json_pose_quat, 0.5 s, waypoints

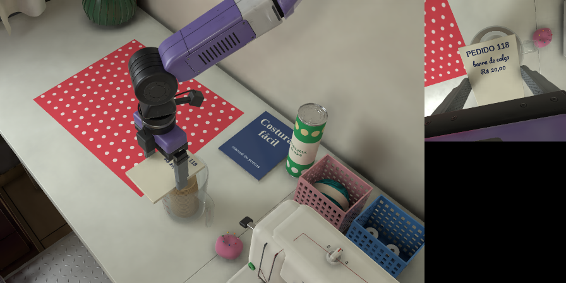R 245 -230 190, 0 0 -100, 1 -100 0, 100. Camera -41 -705 954, 42 47 -78, 75 -66 0
{"arm": {"position": [0.245, -0.230, 0.190], "rotation": [0.001, -1.000, -0.005, 0.001], "gripper": 0.100}}

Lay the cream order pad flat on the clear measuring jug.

{"arm": {"position": [0.277, -0.240, 0.180], "rotation": [-0.001, -1.000, -0.005, 0.000], "gripper": 0.094}}
